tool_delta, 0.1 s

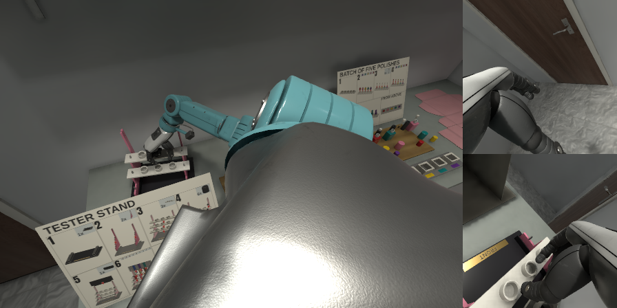R -249 605 489, 1 100 2, -91 1 -42, 22, tips 15 21 124, 15 73 125, 7 43 74. L -475 198 -163, 0 100 0, 95 0 -32, 96, tips 15 12 123, 21 -106 124, 4 -106 125. Base. Head -71 50. Camera 749, 0 76 65, 100 0 0

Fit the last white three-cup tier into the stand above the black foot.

R511467492501501519500t500500500i500500500m500500500 L500500500 B500500500
